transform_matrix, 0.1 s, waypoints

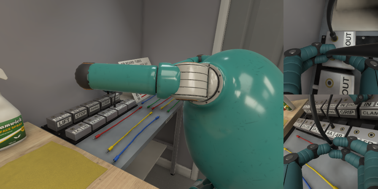R 465 44 976, 43 76 -49, 68 -63 -37, 0, tips 0 -8 130, 12 12 132, -12 3 129. L 683 86 934, 41 -59 -70, -91 -31 -27, 0, tips 0 11 129, 12 0 127, -12 -11 132. Base. Camera -151 655 1262, 65 -69 -33, -72 -69 3
right matrix: 0.588 0.684 0.431 0.465 0.179 -0.630 0.756 0.044 0.789 -0.368 -0.493 0.976; gripper: 0.000; thumb: 0.000 -0.008 0.130; index: 0.012 0.012 0.132; middle: -0.012 0.003 0.129
left matrix: 0.063 -0.912 0.406 0.683 -0.748 -0.313 -0.586 0.086 0.661 -0.267 -0.701 0.934; gripper: 0.000; thumb: 0.000 0.011 0.129; index: 0.012 0.000 0.127; middle: -0.012 -0.011 0.132
base: 0.000 0.000 0.000

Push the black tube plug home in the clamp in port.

right matrix: 0.588 0.685 0.430 0.466 0.179 -0.629 0.756 0.043 0.789 -0.368 -0.493 0.975; thumb: 0.000 0.004 0.120; index: 0.012 -0.008 0.117; middle: -0.012 0.010 0.134
left matrix: 0.069 -0.911 0.406 0.684 -0.746 -0.318 -0.586 0.086 0.663 -0.262 -0.702 0.934; thumb: 0.000 -0.005 0.117; index: 0.012 0.007 0.123; middle: -0.012 0.007 0.122
